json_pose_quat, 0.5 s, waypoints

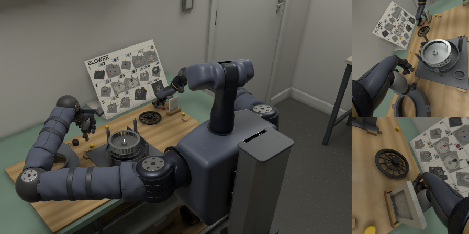R 722 -295 10, 0 0 -100, 65 76 0, 20, tips 17 22 107, 17 71 107, 6 44 74, -10 40 66, -21 39 60. L 545 199 184, 0 0 -100, -70 72 0, 33, tips 15 -23 124, 24 -71 125, 7 -71 125, -10 -40 66, -21 -40 59. Base. Camera -538 649 1050, 64 -52 -57, -62 -79 2
{"right": {"position": [0.722, -0.295, 0.010], "rotation": [0.002, -0.347, -0.938, 0.000], "gripper": 0.020, "thumb": [0.017, 0.022, 0.107], "index": [0.017, 0.071, 0.107], "middle": [0.006, 0.044, 0.074], "ring": [-0.010, 0.040, 0.066], "little": [-0.021, 0.039, 0.060]}, "left": {"position": [0.545, 0.199, 0.184], "rotation": [0.000, 0.377, -0.926, -0.001], "gripper": 0.033, "thumb": [0.015, -0.023, 0.124], "index": [0.024, -0.071, 0.125], "middle": [0.007, -0.071, 0.125], "ring": [-0.010, -0.040, 0.066], "little": [-0.021, -0.040, 0.059]}, "base": [0.000, 0.000, 0.000]}

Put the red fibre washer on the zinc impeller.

{"right": {"position": [0.722, -0.295, 0.005], "thumb": [0.017, 0.024, 0.106], "index": [0.017, 0.070, 0.108], "ring": [-0.010, 0.040, 0.065], "little": [-0.021, 0.039, 0.059]}, "left": {"index": [0.024, -0.072, 0.125]}}
